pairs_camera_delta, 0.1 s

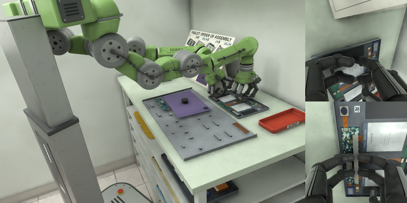R 445 -14 1084, 13 88 45, -94 25 -24, 4, tips 19 -10 131, 18 10 131, -18 10 131, -18 -10 131. L 370 -42 1145, 57 72 40, 80 -59 -10, 0, tips 0 0 147, 18 -11 108, -18 -11 108, -18 11 108. Base. Camera 540, -12 -89 -45

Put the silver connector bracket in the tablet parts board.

R: position x=+1 y=+0 z=+0 rotation rx=+0.0 ry=+0.0 rz=+0.1 grip=-4 thumb thumb_x=+0 thumb_y=+9 thumb_z=-6 index index_x=+0 index_y=-15 index_z=-10 middle middle_x=+0 middle_y=-14 middle_z=-9 ring ring_x=+0 ring_y=+15 ring_z=-10 | L: position x=-3 y=+11 z=+5 rotation rx=-0.2 ry=-0.4 rz=+0.8 thumb thumb_x=+2 thumb_y=+0 thumb_z=+0 index index_x=+0 index_y=+0 index_z=+0 middle middle_x=+0 middle_y=+0 middle_z=+0 ring ring_x=+0 ring_y=+0 ring_z=+1 | base forward=+0 left=+0 turn_left=+0.0
